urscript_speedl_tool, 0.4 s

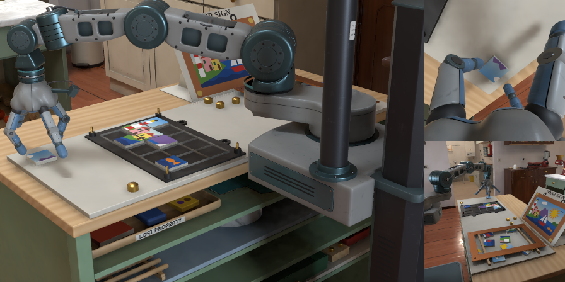R -422 638 1541, 0 100 0, -79 0 -62, 68, tips 0 -43 158, 124 0 139, 0 44 158, -124 0 138. Base. Camera 1493, -1 38 92, 100 2 0

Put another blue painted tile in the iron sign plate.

speedl(in_tool([-0.004, -0.001, 0.058, 0.00, 0.00, 0.00]), a=5)
rq_move(165)
set_thumb([0.000, 0.014, -0.002])
set_index([0.000, 0.000, 0.000])
set_middle([0.000, -0.015, 0.000])
set_ring([0.000, 0.000, 0.000])
set_base([0.000, 0.000, 0.000])
